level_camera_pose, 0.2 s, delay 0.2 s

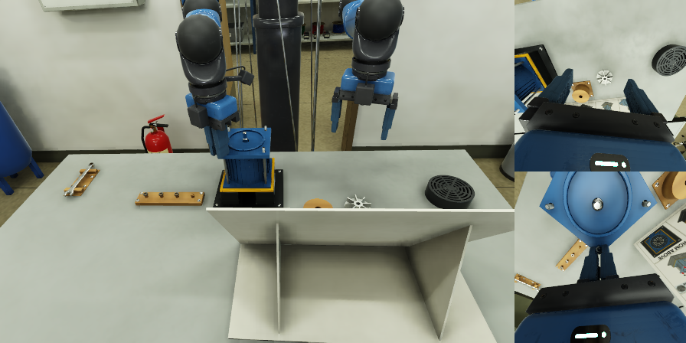R -103 362 529, 0 100 0, 77 0 -64, 9. L 202 356 574, 0 100 0, 92 0 -38, 94. Camera 525, -4 63 78, 100 6 0
R474590382500600500577500436009 L550589393500600500592500462094

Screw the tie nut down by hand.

R474590383500600500546500411007
